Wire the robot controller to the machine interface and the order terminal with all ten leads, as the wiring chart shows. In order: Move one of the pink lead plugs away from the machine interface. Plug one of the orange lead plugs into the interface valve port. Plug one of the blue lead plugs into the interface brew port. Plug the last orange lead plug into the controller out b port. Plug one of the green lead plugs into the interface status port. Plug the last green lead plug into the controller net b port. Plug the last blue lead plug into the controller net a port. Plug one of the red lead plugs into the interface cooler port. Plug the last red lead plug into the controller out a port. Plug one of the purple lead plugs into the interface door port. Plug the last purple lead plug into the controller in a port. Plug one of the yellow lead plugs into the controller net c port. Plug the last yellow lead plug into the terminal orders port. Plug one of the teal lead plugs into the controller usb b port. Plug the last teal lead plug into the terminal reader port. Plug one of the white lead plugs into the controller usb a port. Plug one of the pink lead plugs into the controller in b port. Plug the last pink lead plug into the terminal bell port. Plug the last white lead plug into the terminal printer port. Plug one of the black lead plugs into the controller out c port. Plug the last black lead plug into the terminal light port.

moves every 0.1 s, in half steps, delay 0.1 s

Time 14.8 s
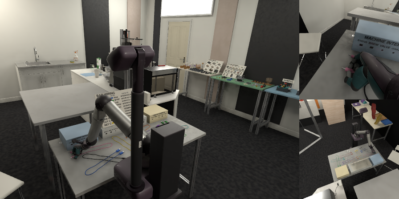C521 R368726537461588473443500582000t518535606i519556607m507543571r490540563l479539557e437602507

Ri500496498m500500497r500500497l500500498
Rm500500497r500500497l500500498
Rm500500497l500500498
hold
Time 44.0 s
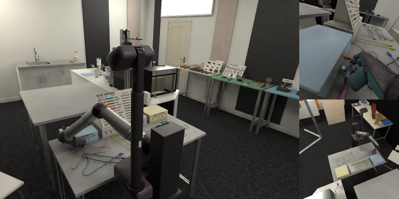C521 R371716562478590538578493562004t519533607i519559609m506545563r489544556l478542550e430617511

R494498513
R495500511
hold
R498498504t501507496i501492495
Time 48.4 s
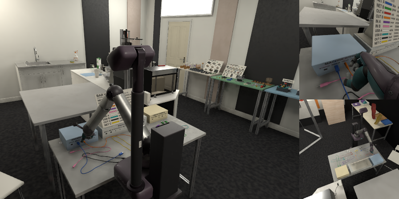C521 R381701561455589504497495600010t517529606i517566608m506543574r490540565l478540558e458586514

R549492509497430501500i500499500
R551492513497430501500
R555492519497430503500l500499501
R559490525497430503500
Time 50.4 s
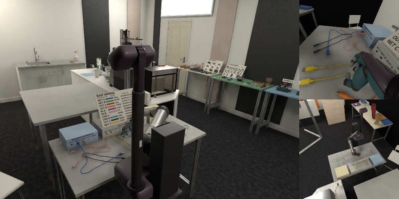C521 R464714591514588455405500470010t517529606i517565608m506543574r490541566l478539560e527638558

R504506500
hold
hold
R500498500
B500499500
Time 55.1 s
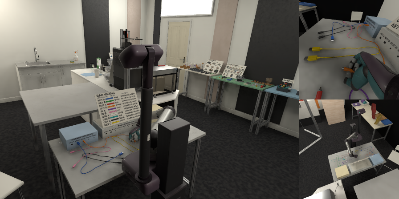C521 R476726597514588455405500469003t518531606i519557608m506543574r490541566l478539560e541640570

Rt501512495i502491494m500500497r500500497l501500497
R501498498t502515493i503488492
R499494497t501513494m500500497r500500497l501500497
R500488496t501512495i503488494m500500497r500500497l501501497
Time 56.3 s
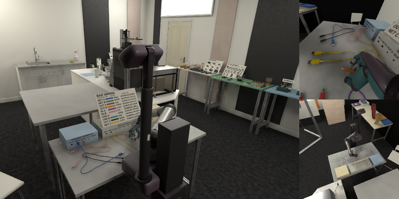C521 R476719596514588455405500469000t518535606i519556608m506543564r490541557l479540552e542636569

hold
hold
R490494507495506497500
R481488513490512498500
R473484521488526497500
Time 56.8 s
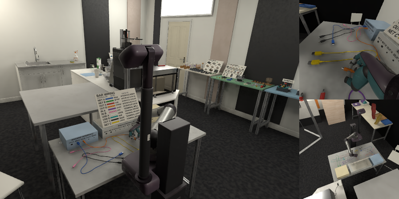C521 R475718597514587453404500471000t518535606i519556608m506544563r490542556l478541551e540636570

R472482522487540499500e507508499
R474482523491554500500e529500489
R477482522493564501500
R479484521496568500500t501506497m500501499r499501499
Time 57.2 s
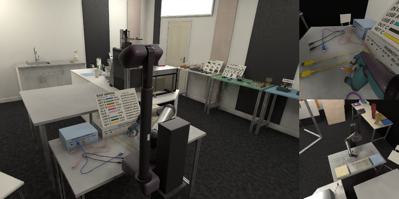C521 R470716601502584445400500496001t518535606i519556608m506544563r490542556l478541551e544636568

R481486518497572501500t501508496i502492495
R483488514497572501500t501510495i502491494
R484490510499572502500t501511494i502489493
R485490509500572500500t501513493i502488492
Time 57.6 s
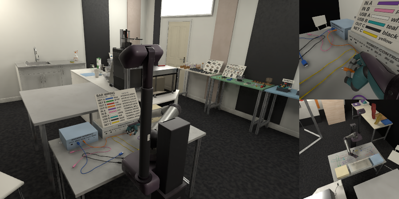C521 R465713605478582447408500539001t518535606i519556607m506545562r490543556l478541551e553630562

R485492509502572501500t502514492i502486491
R486492507503572499500
R486494507503572499500t502516492i502485491
R484492506503572499500t502515492
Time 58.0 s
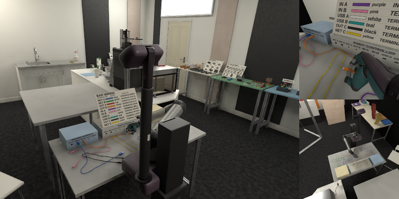C521 R462712607458582462434500575000t518535606i519556608m506545562r490543556l478541551e557620557

R481492507501572498500
R481492507501572498500
R484494506501572498500
R482494505503572499500
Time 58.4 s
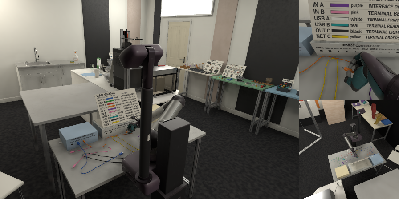C521 R458711610446583484473500596000t518535606i519556608m506545562r490543556l478541551e549609556

R481494507502572496500
R480496506502572496500
R479496508500572496500
R481500509500572496500e390484519
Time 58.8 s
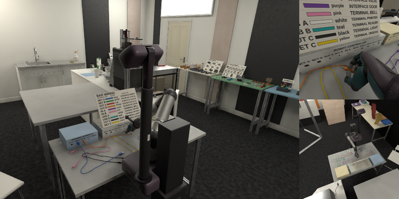C521 R454710612445583509517500599000t518535606i519556608m506545562r490543556l478541551e531601558

R480502510499572493500e393500521
R481506513497570492500
R477510516495568491500
R476510518494562493500
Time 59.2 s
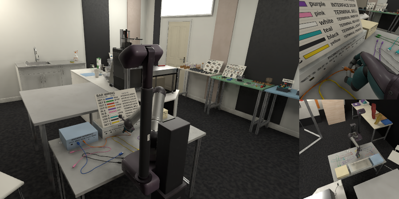C521 R452711615457585530558500582000t518535606i519556608m506545562r490543556l478541551e513602562

R476512518493552492500
R478514519493538492500
R482514516493524492500t501511495i503489493
R489510510494512495500t500506497i501492495l500501500
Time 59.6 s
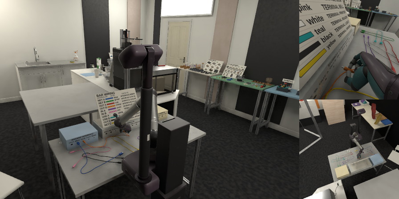C521 R449714619472588538579499561000t518535606i519556608m506545562r490543556l478541551e502608565

hold
hold
hold
R507500490
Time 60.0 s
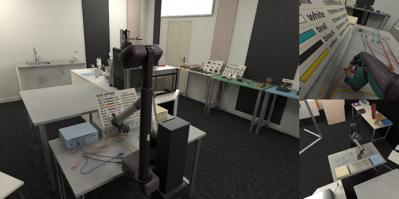C521 R448715620475589537582499558001t518535606i519555608m506545562r489543556l478542551e501609565

R513500482
R517500477
R517500477
R513500486
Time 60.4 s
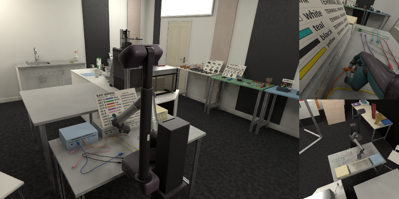C521 R450715617474589537581499558001t518535606i519555608m506545562r489543556l478542551e502608564

R508500493
hold
hold
R495500506496498498500
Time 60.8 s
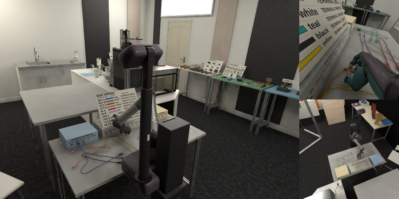C521 R451715616474589537581499558001t518535606i519555608m506545562r489543556l478542551e503607564

R488500516492496494500
R482500525488496492500
R481500527487496490500e490522511
R482500525489496490500
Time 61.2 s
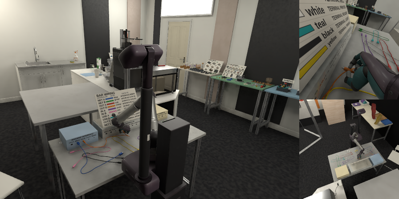C521 R448716620478593531580499560001t518535606i519555608m506545562r489543556l478542551e501609565

R483498523490496493500
R485498517
R488498512
R489498510
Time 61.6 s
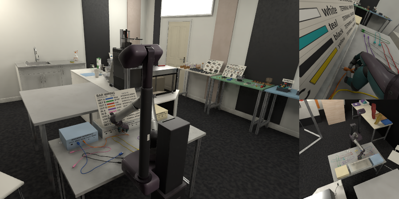C521 R445716623480595526579500561001t518535606i519555608m506545562r489543556l478542551e500612567

R491498509
R497498507
R498498504
Rt502508497i502491495
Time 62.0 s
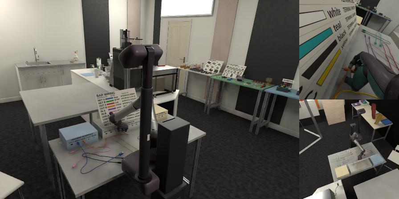C521 R444716624480595526579500561001t517535606i519556608m506545562r489543556l478542551e499613567

Rt502510496i502490494
Rt502512495i502488493
Rt503513494i503487492
Rt503517491i504483488l501499500
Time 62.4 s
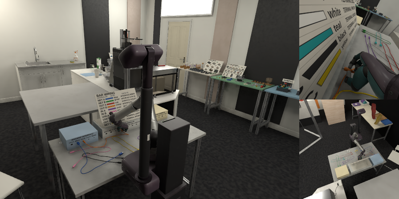C521 R444716624480595526579500561000t517535606i521556609m506545562r489543556l478542551e499613567

R495498502500502500500t504523485i504478481m500500501
R493496506500506500500t504524484
R492496507502508501500i506477481
R490494508502508501500
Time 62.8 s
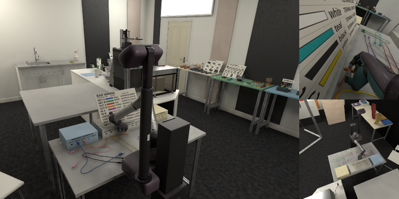C521 R443716625481595526581500559000t517536606i519556608m506545563r489543556l478542551e498614567

R489494510t505524484m500500499
R488494512
hold
hold
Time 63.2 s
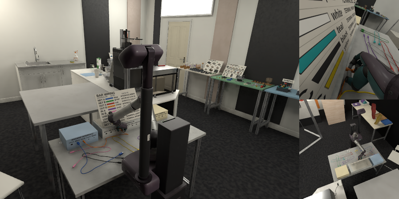C521 R442716626482595527582499557000t516536606i518556609m506545562r489543556l478542551e496615567

hold
R503492495t503513493i503487491
R511486485t500500499i500499500
R521468470500502500500t500498500i500502500
R534452456t499496500i499504500
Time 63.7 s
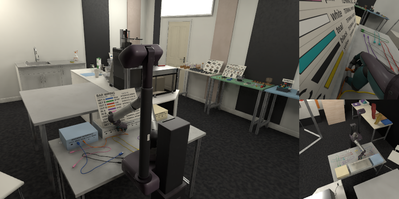C521 R443715625481594527582499558001t517535607i518557609m506545562r489543556l478542551e498612566

R545444441t500493501i499507499m500499503r500499502l500499501
R553450432t501496500m500499506r501497503l501497503
R559456424t501499500i500503499m500500507r500498506l501498505
R561462420m500500506r500499504e547440460
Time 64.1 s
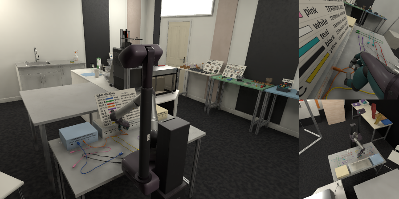C521 R451706614482594528582499557009t517530607i518563609m506544566r490541558l478539553e505600560

R556468427m500500506r500500503e542448462
R548472439r500500502l500501503e536458466
R534480454r500500502l500500504
R527486466m500500501r500500502
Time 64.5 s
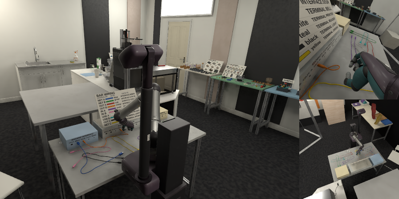C521 R461700602482594528582499557008t517531607i518563608m506544573r490540562l479540557e512592554

R516492481r500500502
Rr500500502
Rm500500501r500500502
hold
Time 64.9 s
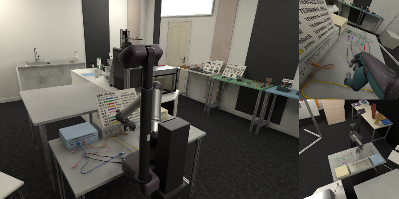C521 R463699599482594527582499557008t517531607i518563608m506544574r490540565l478539560e513590552

hold
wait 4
B499497500
B498486500
B496471500
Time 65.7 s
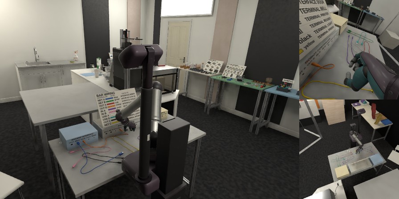C521 R464699599482594527582499557008t517531607i518563608m507544574r490540566l478539560e515590553

B494456500
B492447500
B491443501
R501498498 B492444501
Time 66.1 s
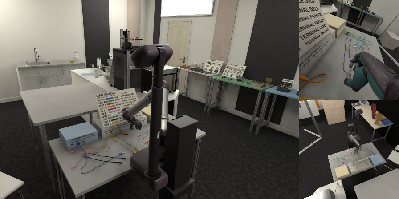C521 R481699610482594527582499557008t517531607i518563608m506544574r490540566l478539560e534590564

B493450500
B494461500
B496475500
B498490500
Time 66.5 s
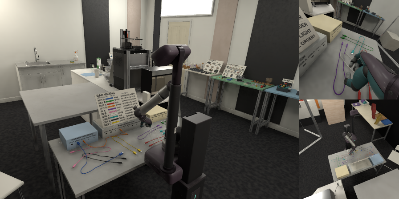C521 R499699620482594527582500557008t517531607i518563608m506544574r490540566l478539560e549590573

hold
hold
hold
hold
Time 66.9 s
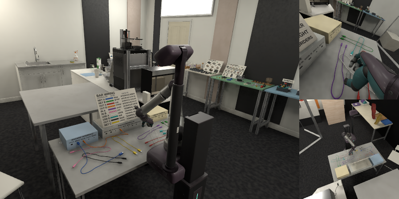C521 R499699620482594527582499557008t517531607i518563608m506544574r490540566l478539560e549590573

hold
hold
hold
R510498511
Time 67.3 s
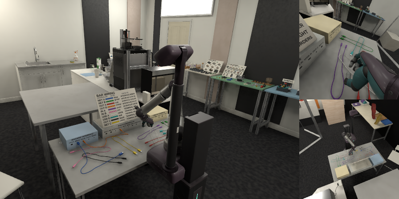C521 R499699620482594527582499557008t517531607i518563608m506544574r490540566l478539560e549590573

R523496526
R540498547502500501500
R553500562504500502500
R566504581503498503500
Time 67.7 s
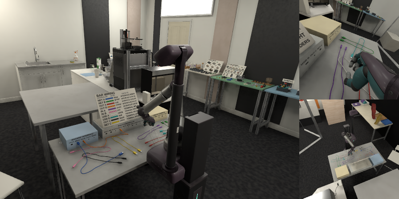C521 R505698627481594528582499557008t517531607i518563608m506544574r490540566l478539560e553590573

R577506595505498504500e551516508
R583510602505498504500e552524511
R583512602507498503500e548528516
R580506603507498503500e544530514
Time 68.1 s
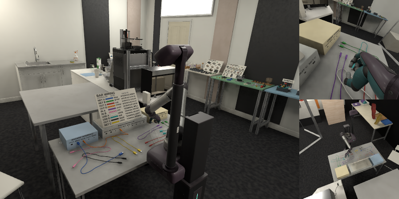C521 R518700645479593530582500558008t517531607i518563608m507544574r490540566l478539560e562593575

R580502603509498504500
R578506602508498506500
R580514599508498506500
R579528596508500506500
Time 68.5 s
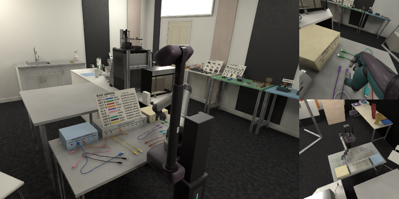C521 R532702664476591534581500559008t517531607i518563608m507544574r490540566l478539560e569599577

R576538593509500504500
R565550579507500503500e527568532
R552554564505498503500
R533548542
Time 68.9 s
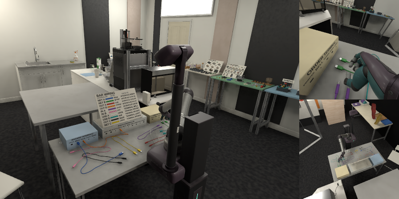C521 R544710680473589537580500559008t517531607i518563608m507544574r490540566l478539560e574611583

R520538524504500502500
R508522510
hold
hold
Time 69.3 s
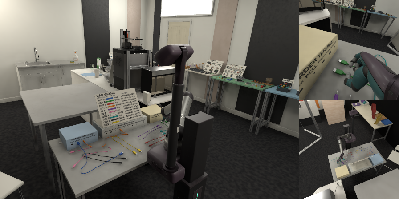C521 R547715684473588538580500559008t517531607i518563608m507544574r490540566l478539560e574616585

hold
hold
hold
R497498497
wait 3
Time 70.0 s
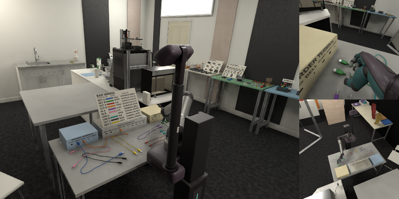C521 R547715683473588538580499559008t517531607i518563608m506544574r490540566l478539560e574616585

R490502507500498500500t500497500i499503500
R481506518
R470514528500496500500
R465520532
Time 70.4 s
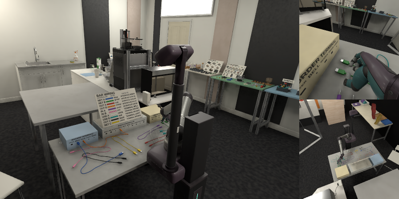C521 R544717686472588537580500560012t517528606i517566608m507544574r490540566l478539560e572618587

R473532525502496501500
R483540514
R494536504
R497524501
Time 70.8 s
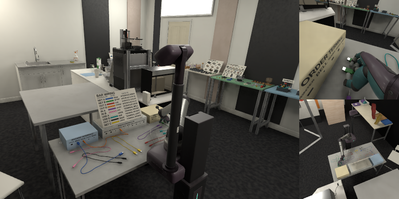C521 R540723690471588537579500562012t517528606i517566608m507544574r490540566l478539560e569625590

R496514498
R497508497
R495506496
R496508494
